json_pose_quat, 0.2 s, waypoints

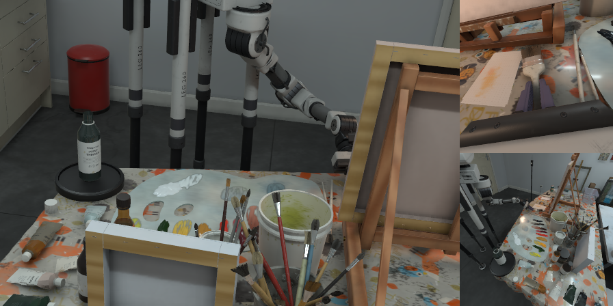R 722 52 767, 76 -42 -50, -49 -87 0, 15. Camera 1645 -1257 1697, -66 58 -48, 63 78 8
{"arm": {"position": [0.722, 0.052, 0.767], "rotation": [0.128, 0.838, -0.217, 0.484], "gripper": 0.015}}

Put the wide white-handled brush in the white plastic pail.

{"arm": {"position": [0.716, 0.055, 0.786], "gripper": 0.000}}
